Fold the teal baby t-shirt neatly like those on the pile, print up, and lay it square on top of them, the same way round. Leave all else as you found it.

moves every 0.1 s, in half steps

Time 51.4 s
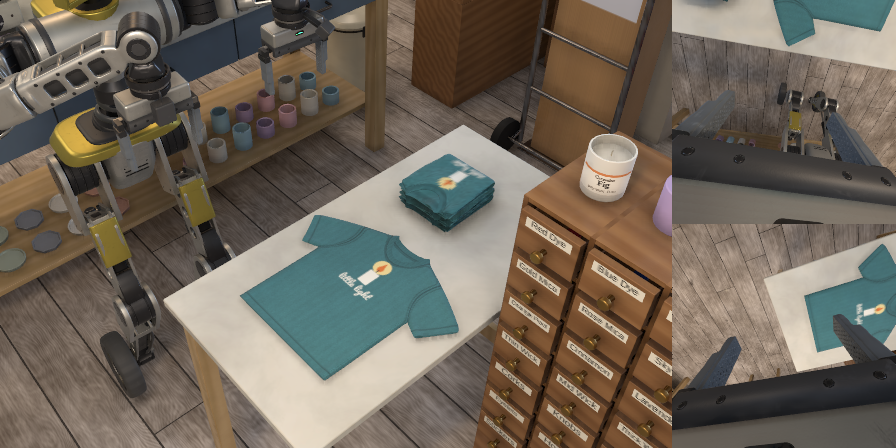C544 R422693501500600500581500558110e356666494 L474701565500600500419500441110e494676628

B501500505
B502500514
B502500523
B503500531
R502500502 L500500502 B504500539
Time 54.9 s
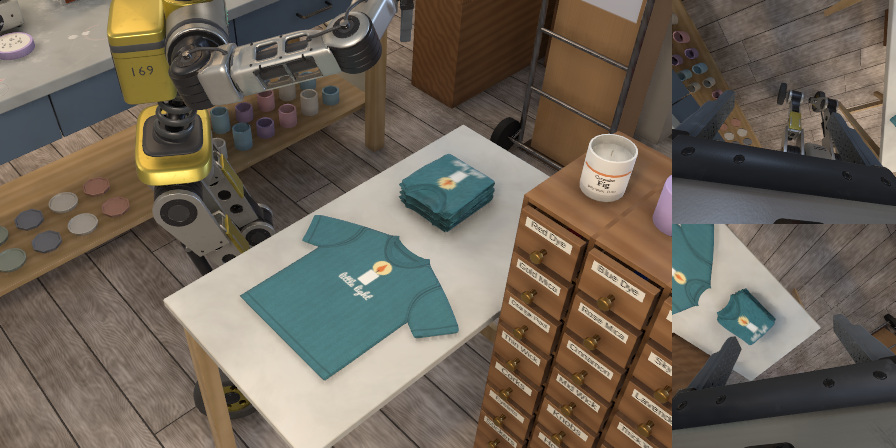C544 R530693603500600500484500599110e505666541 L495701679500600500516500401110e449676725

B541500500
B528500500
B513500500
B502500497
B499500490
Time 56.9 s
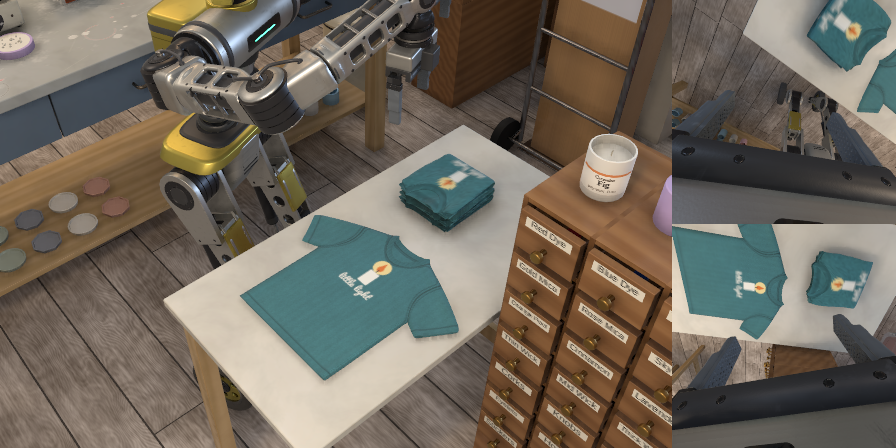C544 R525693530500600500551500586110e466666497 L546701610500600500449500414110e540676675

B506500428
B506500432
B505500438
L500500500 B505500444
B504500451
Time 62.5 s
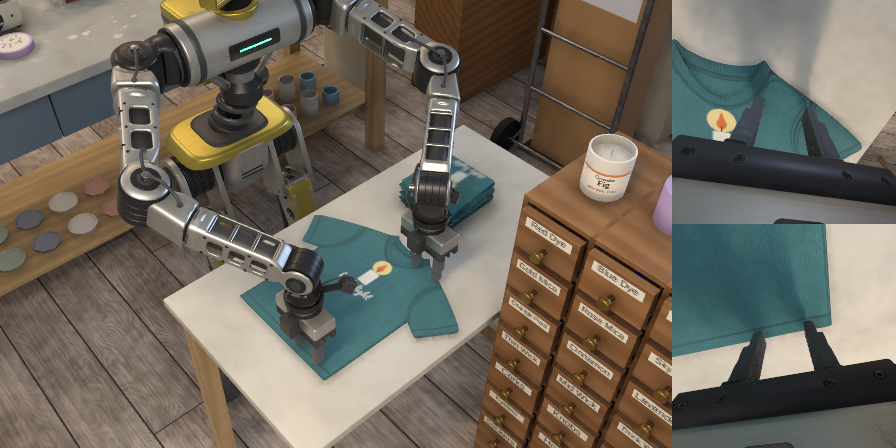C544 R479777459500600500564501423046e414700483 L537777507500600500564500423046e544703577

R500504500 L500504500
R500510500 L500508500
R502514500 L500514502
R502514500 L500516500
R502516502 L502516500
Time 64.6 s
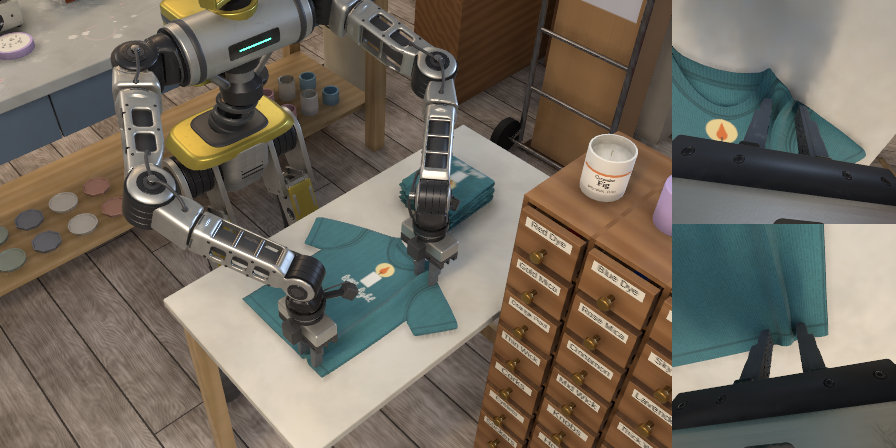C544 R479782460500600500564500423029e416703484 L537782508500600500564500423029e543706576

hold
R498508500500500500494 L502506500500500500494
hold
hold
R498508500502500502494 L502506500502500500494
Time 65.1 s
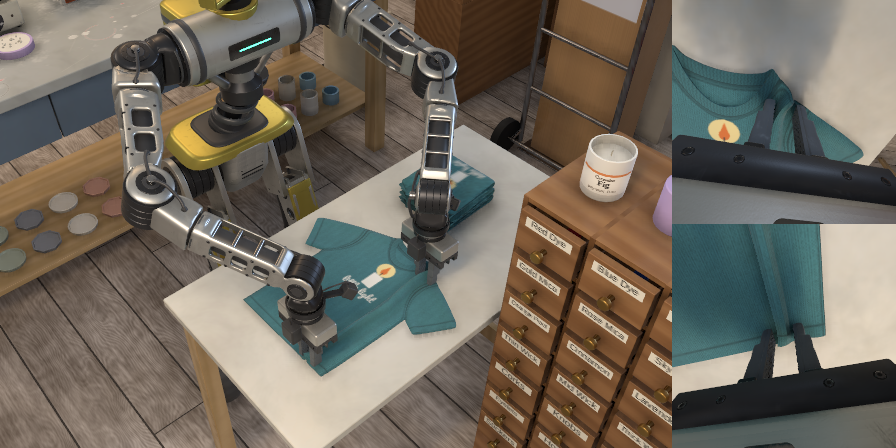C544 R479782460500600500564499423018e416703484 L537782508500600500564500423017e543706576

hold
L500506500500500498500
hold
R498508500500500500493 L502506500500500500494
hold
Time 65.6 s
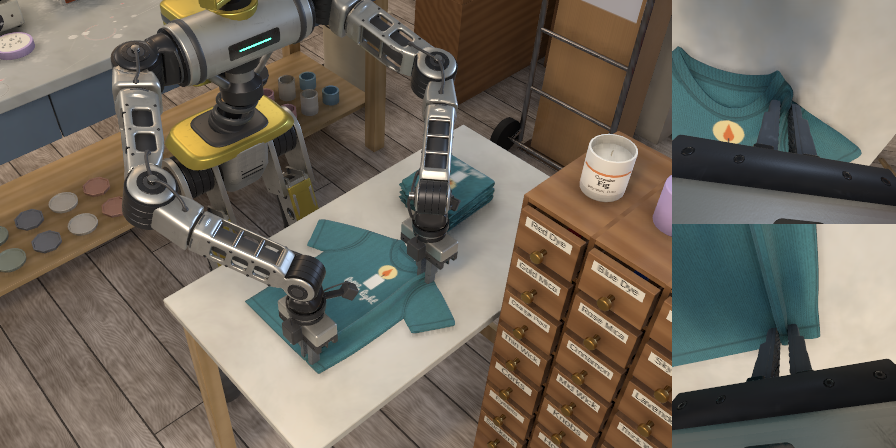C544 R479782460500600500564500423011e416703484 L537782508500600500563500423011e543706576

hold
hold
R498508500502500500496 L502506500500500500496
hold
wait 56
R500500500 L502498500
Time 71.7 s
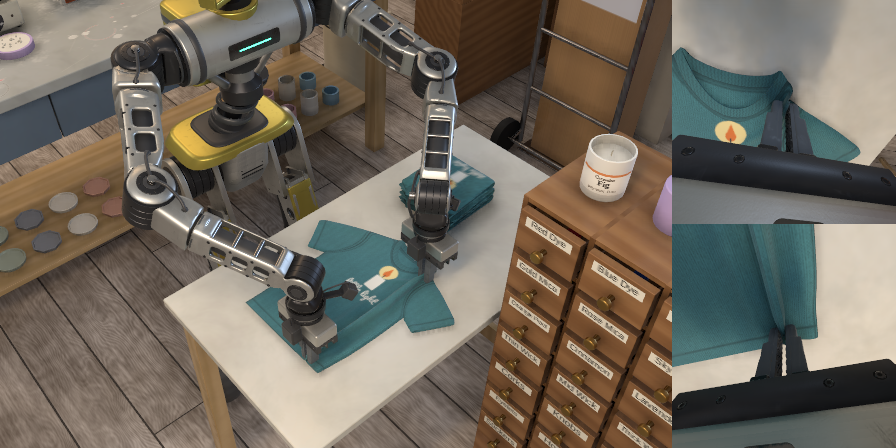C544 R479782460500600500564500423006e416703484 L537782508500600500563500423006e543706576

R500492498500500500500 L502490498
R500482498498502500500 L502482498
R500474500498502500495 L502476498498500498495
R500472500498500498500 L502474498
R502470498 L502470498498500498500
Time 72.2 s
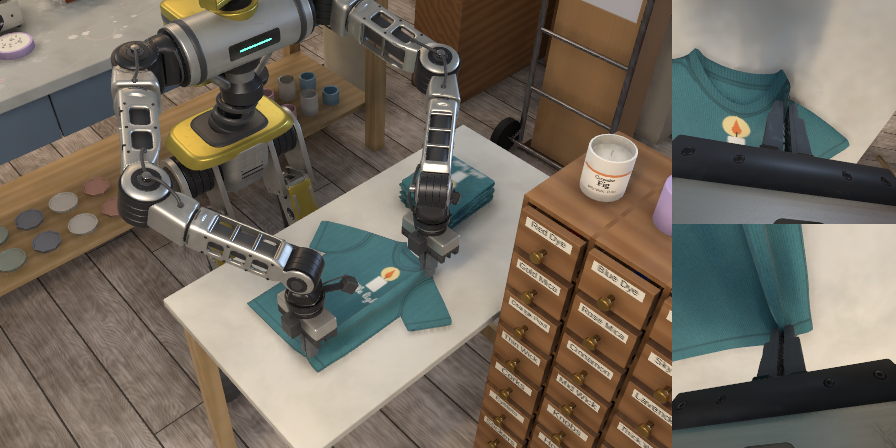C544 R480777460501600499564499423004e414700483 L538777507501600499563499423004e545703577

R502466498 L500466498
R502464500498500500500 L502462498
R502462496 L502460496498500498500
R503462494498500498500 L502458496e508474505
R505460494498500498500 L504456498498500498500e509468507
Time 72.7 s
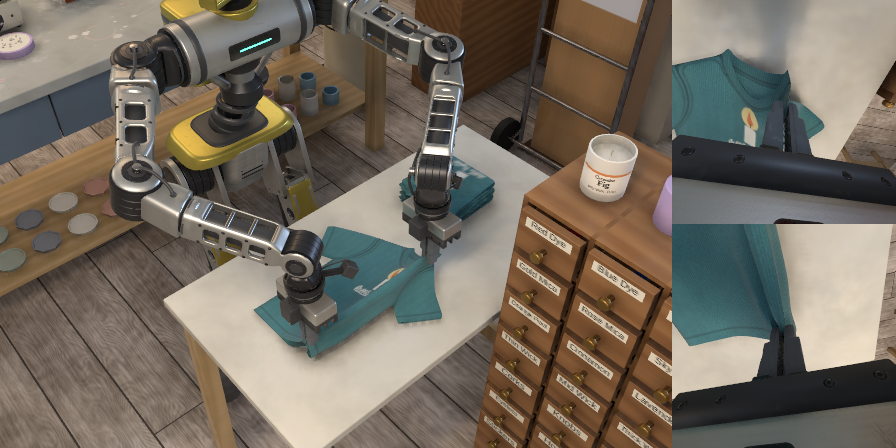C544 R480768459502600498564497423004e412695482 L538768507502600498563497423004e547697578

R504456496498500498500 L506456499
R504454496496500498500 L504456496496500498500
R503454494496500498500 L504454496494500497500
R503452492494500495500 L505452494494500495500
R505450490494500495500 L505452490496500496500
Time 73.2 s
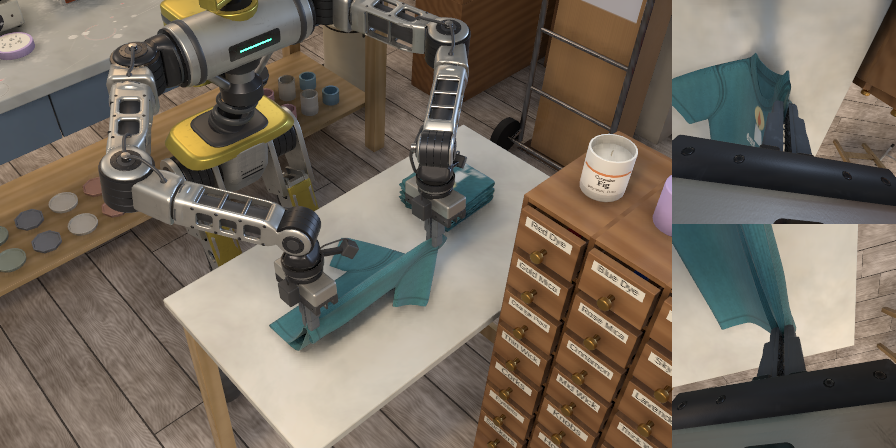C544 R481754457505600494563492423004e410690481 L540753506505600494563492423004e549690580

R507448489494500495500 L503452488496500496500
R507450487494500495500 L505452486494500495500
R505448486494500495500 L506448484494500495500
R505446486494500495500 L508448485494500495500
R507448487494500495500 L507448487494500495500
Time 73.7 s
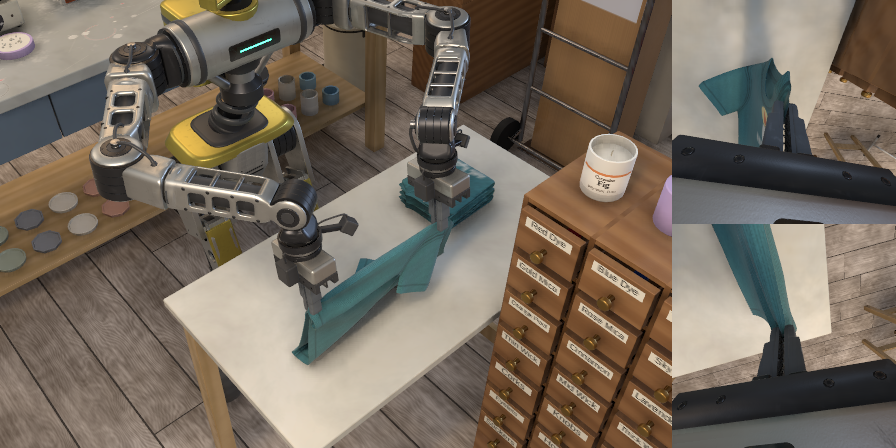C544 R483739454510599489563485424004e409684481 L541739502509599489563485424004e548683579

R507452487494500497500e504472502 L507452487494500495500
R507454487494500497500 L507454487494500495500
R507452487494500495500 L507454489494500495500
R507456489496500496500 L507456491494500495500
R505460490496500496500 L507458491
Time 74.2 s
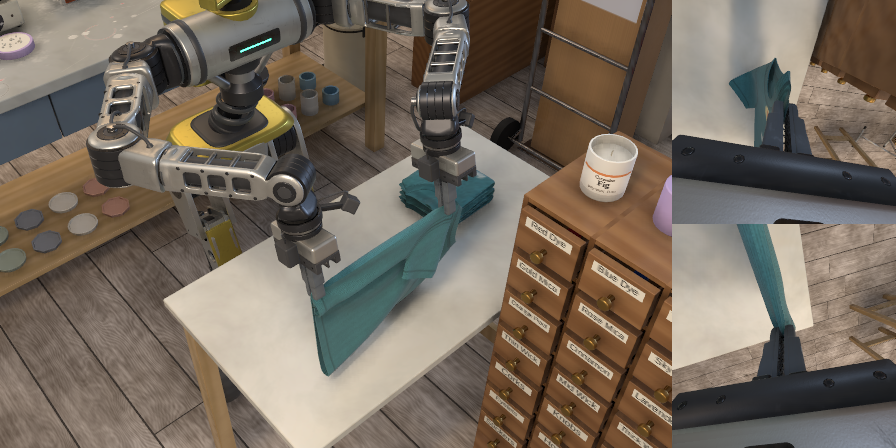C544 R485726450513598484562480424004e410677482 L543726498513598484562479425004e547677578

R505460488494500495500 L507460491496500498500
R503460488494500497500 L505460490494500495500
R505462490496500498500 L505464488
R505466492496500498500 L507466489496500496500
R505472492496500498500 L505468490496500496500
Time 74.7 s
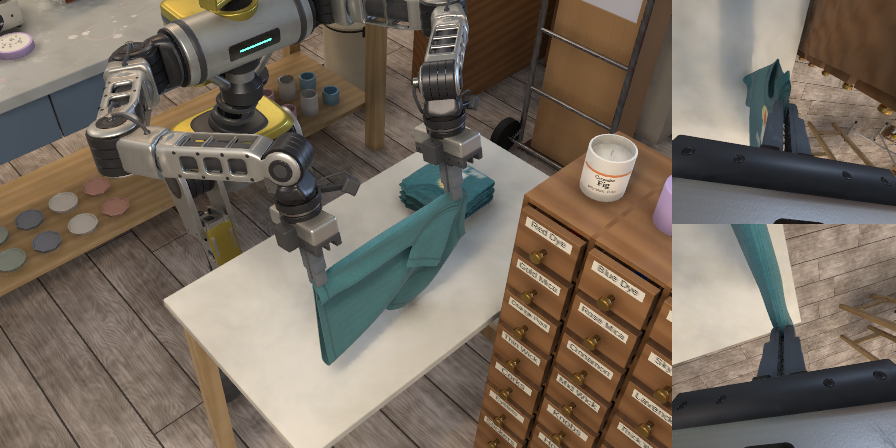C544 R486715448516597481562475425004e410673483 L545715496516597480562474425004e545672577

R505474494496500498500 L503470492496500498500
R505476494496500498500 L503474492496500498500
R505478492496500498500 L503480492
R505480492498500498500 L503482494498500498500
R505484494498500498500 L502484496
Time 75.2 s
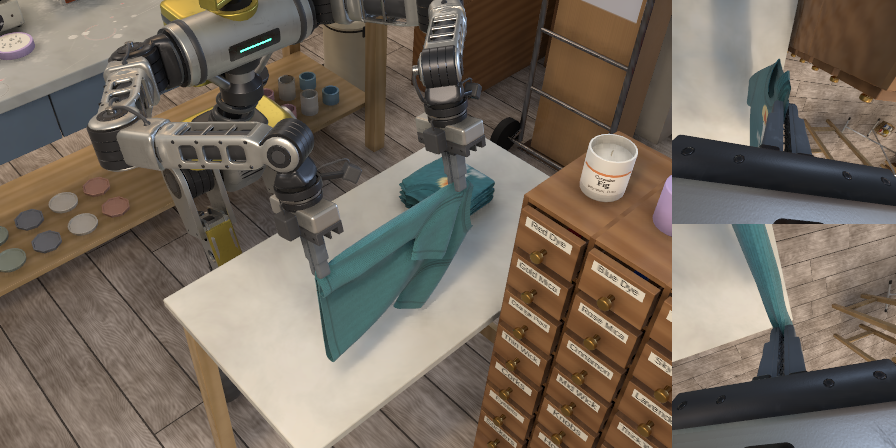C544 R488709446518596478561472426004e412671483 L545709494518596478561472426004e543669576

R502490496498500498500 L502490498
L500496500498500500500
hold
hold
hold
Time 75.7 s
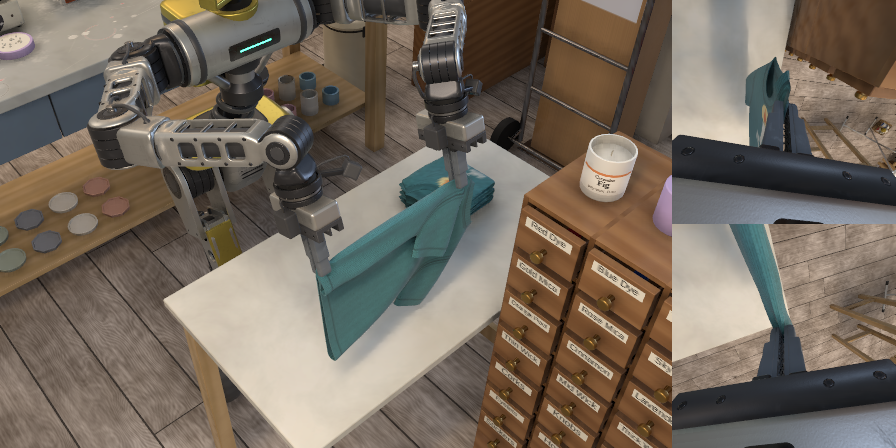C544 R488707445519596477561470426004e412670483 L546707493519596477561470426004e544669576

hold
hold
hold
R497506506 L495506506
R493512511 L491512511
R489516513498500498500 L490514515498500498500
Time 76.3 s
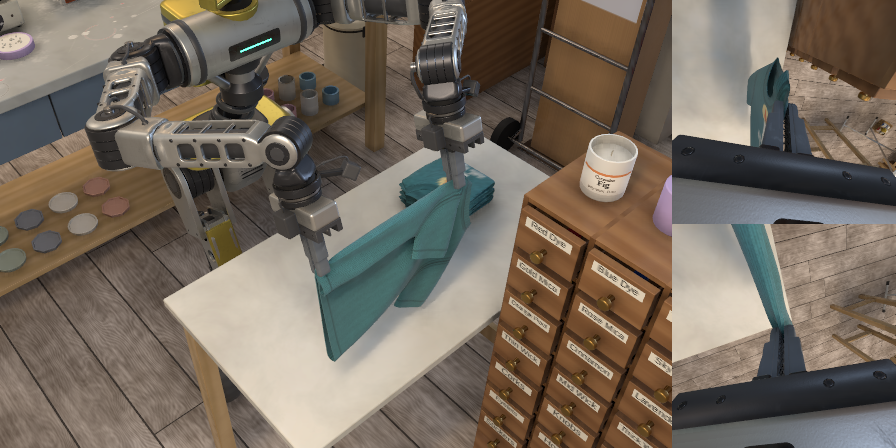C544 R487709447519596477561470426004e410671483 L545709495519595477561470426004e545669578

R487516513 L490514515
R487514513 L488516515
R486514515498500500500 L488518515498500498500
R484518516496500498500 L488518517
R484520518 L486518519
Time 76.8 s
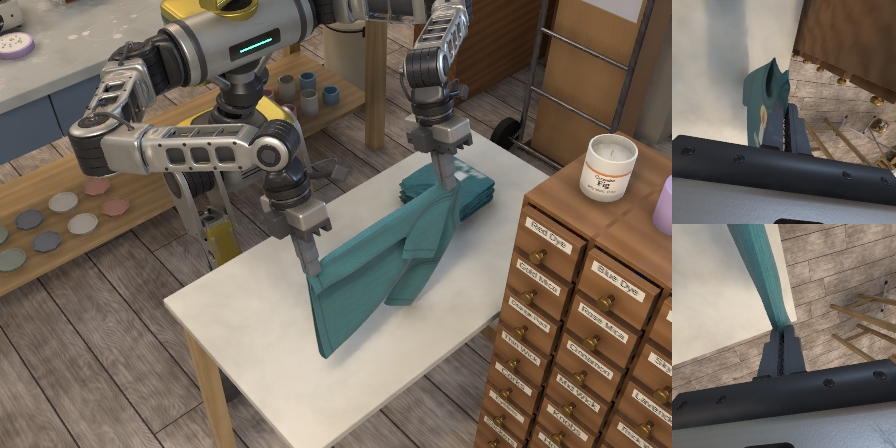C544 R483713451521595475560468427004e403673482 L542713499521595475560468427004e548671582

R482524518498500498500 L482522520498500498500
R484528520498500498500 L482526520496500498500
R484528522496500498500 L482528520496500498500
R481530524496500498500 L482530520496500498500
R479532526498500498500 L480532520496500498500
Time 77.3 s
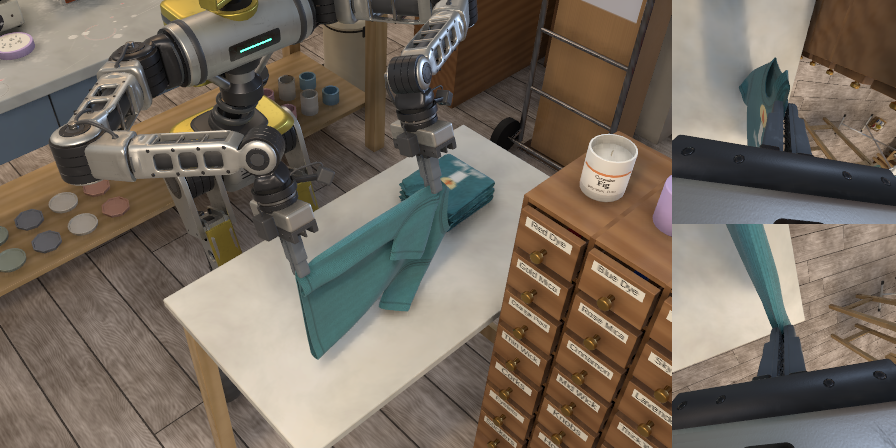C544 R479721457523593472560464428004e395677482 L536720504523593472559464428004e552674586

R479534526498500498500 L482532522498500498500
R481534524496500498500 L481532524498500498500
R481532524496500496500 L479534526496500498500
R479532524496500496500 L479536528496500498500
R477534524496500498500e471506505 L479538526496500498500
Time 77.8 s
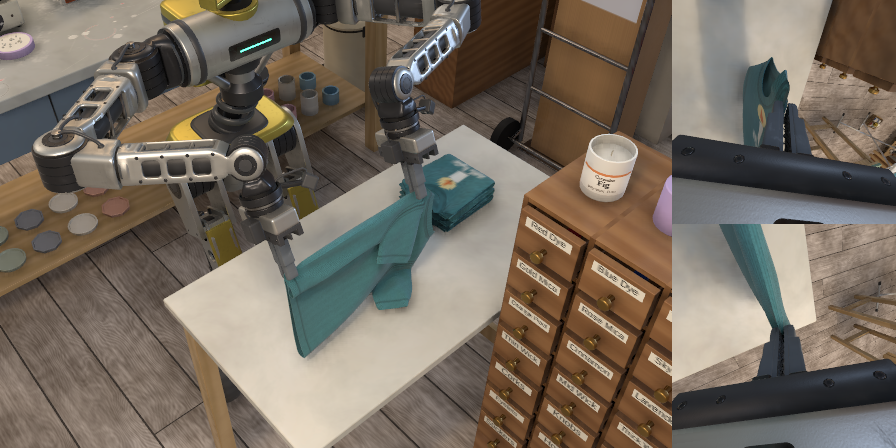C544 R473730464526592470558460429004e387681482 L531730511525592470558461429004e555677590

R477536526 L481538526496500498500
R479534526498500498500 L481538528498500498500
R479536526498500498500 L479536528498500498500
R477538526498500498500 L479534526498500498500e502508502
R481536524496500498500 L479534528498500498500
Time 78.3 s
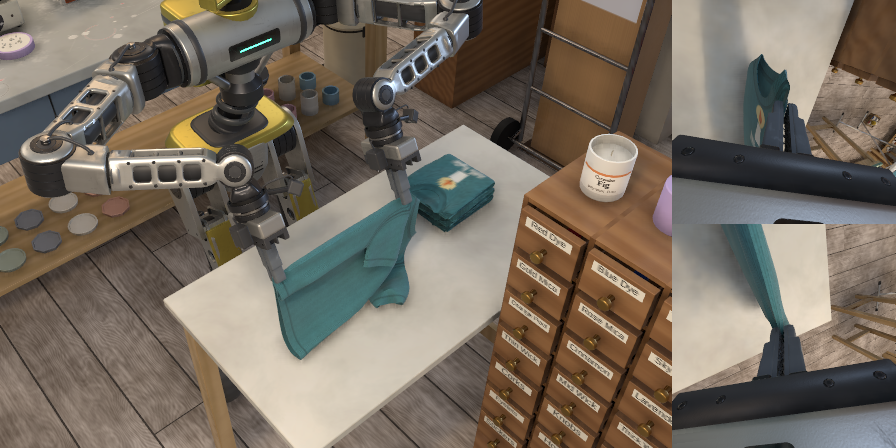C544 R467740471527591468558458430004e380684484 L525740519527591467558457430004e556681592

R483536526 L477534528498500498500
R481536526498500498500 L479538528498500498500
R479534526498500498500 L479538526498500498500
R479536526498500498500 L479536526496500498500
R479536526498500498500 L479536524
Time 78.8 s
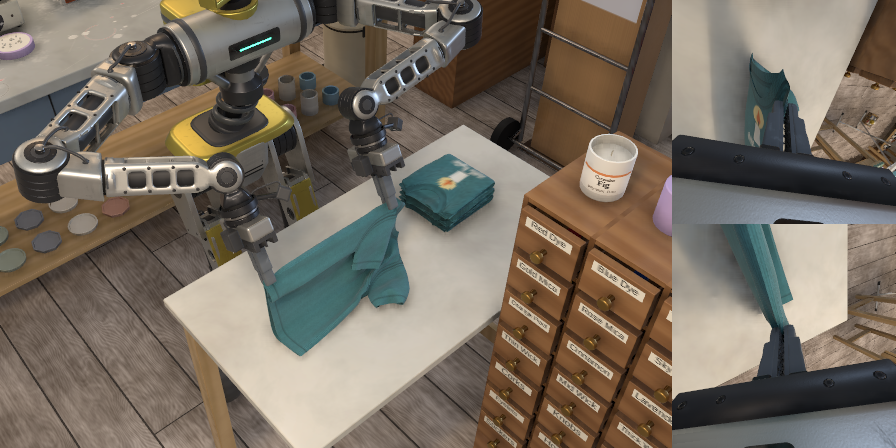C544 R462750478529589465557455431004e376688485 L519750526529589465557454431004e556687592

R479536526498500500500 L481536524
R477538526 L479534524
R477538524 L479534524
R480536522 L479536524
R480534522 L477536524
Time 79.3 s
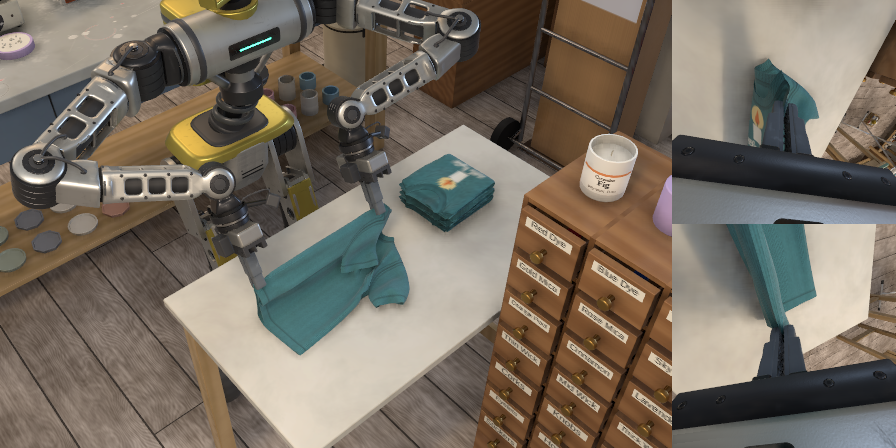C544 R456761485529589465557454431004e372693487 L514760533529589465557454431004e556693592

R479534524 L478534522
R479532524 L480532522e493516489
R481530524 L482530522e495518493
R482526522 L484526520e492522495
R484524522 L484524520e492520495
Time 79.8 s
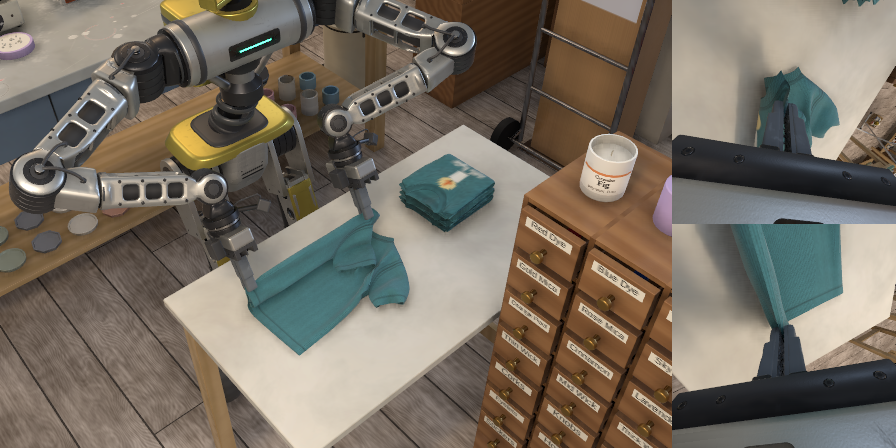C544 R450769491529589465557454431004e370697488 L508769539529589465557454431004e554699590

R484522520 L484524520
R484520518 L484522520
R484520518 L484520520
R484520516 L484520516
R486516517 L486520515
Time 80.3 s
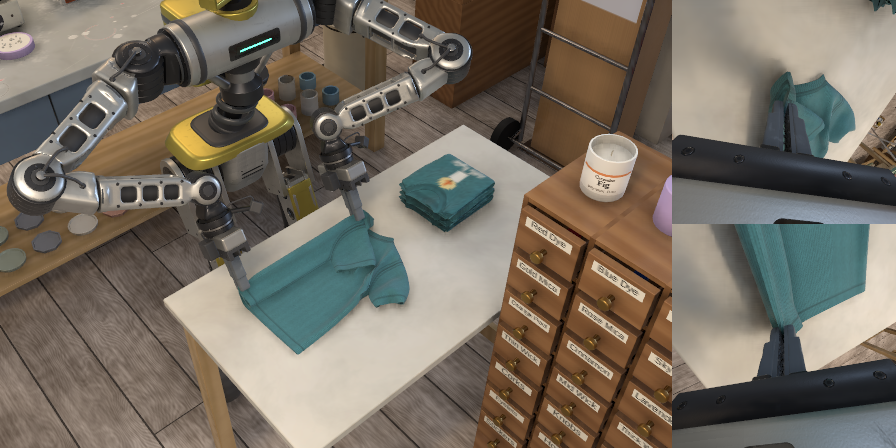C544 R446775496529589465557454431004e368700490 L504775544529589465557454431004e552705589

R486512517 L488516515
R488512515e498502500 L488512515
R489514513e500502500 L489512513
R489512511 L491512513
R489510511 L493508513
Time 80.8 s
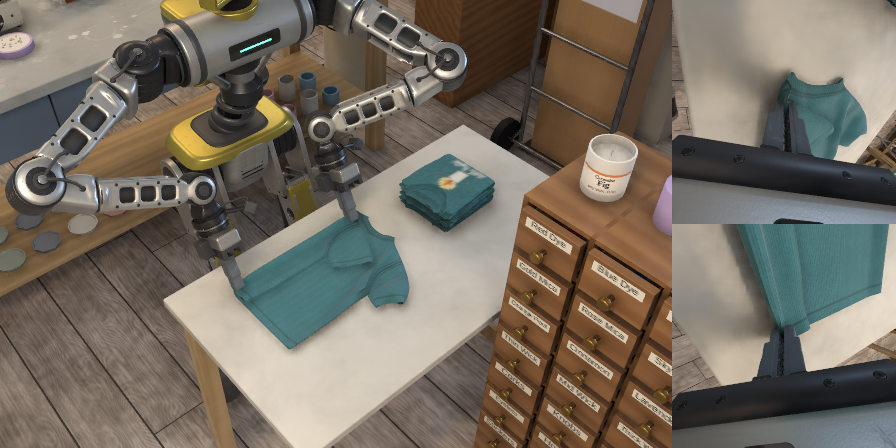C544 R443778500529589465557454432004e367701491 L501779548529589465557454431004e550709588

L495504508
R498502502
hold
hold
R500500498500500500518 L500500500500500500518
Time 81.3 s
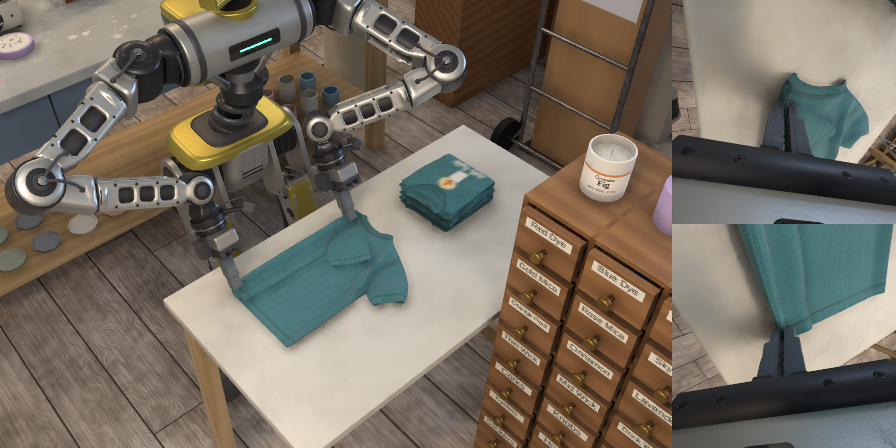C544 R442779502529589465557454431004e367701491 L500780550529589465557454431004e550710588

hold
hold
hold
R500498502
R495494506 L498494504
R493488507502500502504 L493486509502500502504
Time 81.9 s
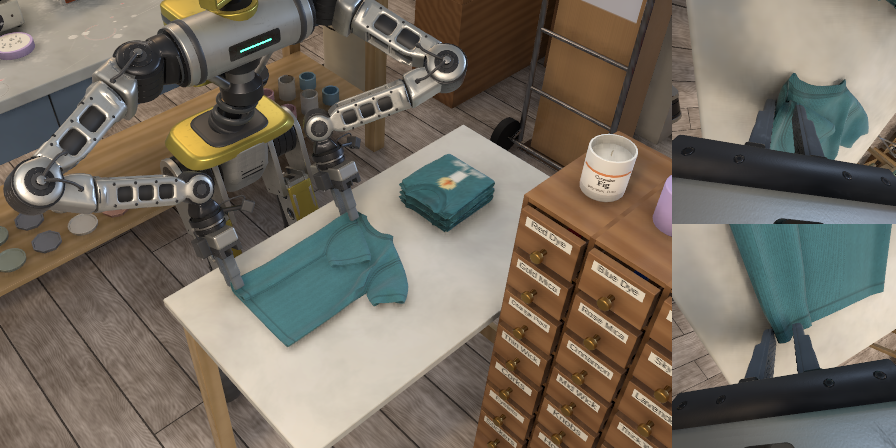C544 R441778502529589465557455431022e366701491 L499779550529589465557455431023e550710588

R493486507504500504500 L491482509504500502500
R493484507506500505506 L493482507506500503500
R495482508506500503500 L495480506506500505500
R498478504506500505509 L497478506506500505504
R500474502505500507500 L498474504506500505500
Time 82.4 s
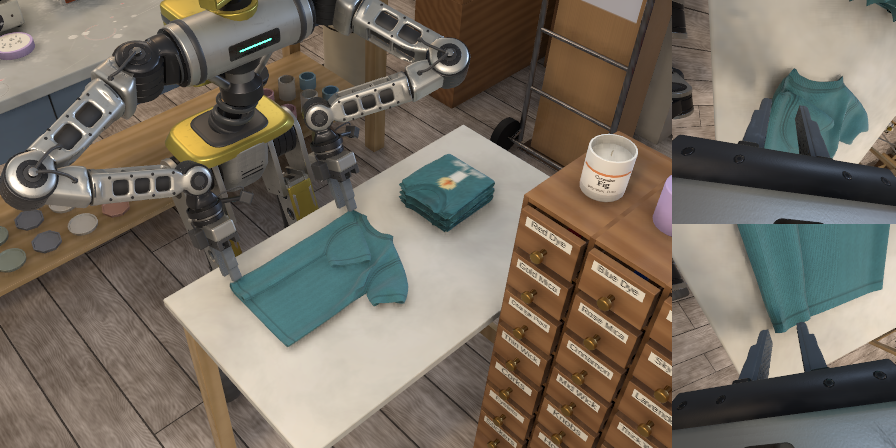C544 R440774504526592469558460429031e365698491 L498774552526591469558460429030e551707588

R502474498508500505500 L498472502508500505500
R502482498 L500482502506500505500
R502494500502500502500
R500500500 L500500500
hold
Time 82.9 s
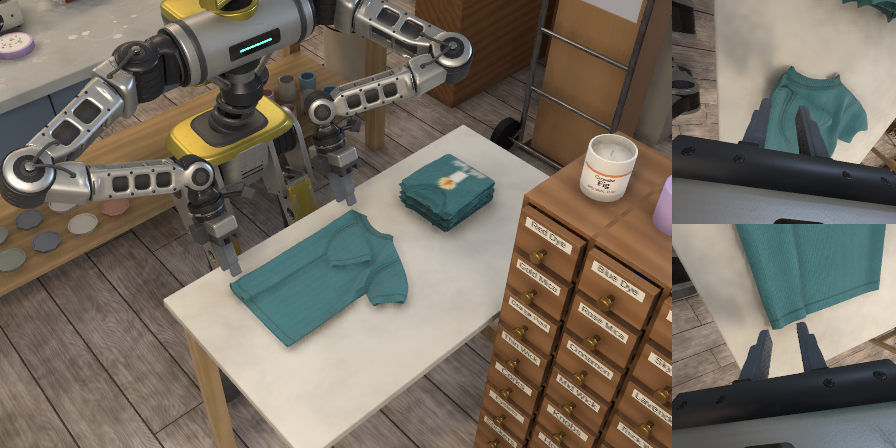C544 R440770504523593472560464428031e365696491 L498770552523593472559464428030e552704589

R500498500500500500505 L500500498500500500503
R500490500504500502500 L502492498504500502500
R500484498508500505500 L502482496508500505500
R505488494507500507500 L503482486509506507500
R509494491509500509500 L505490474511514507500
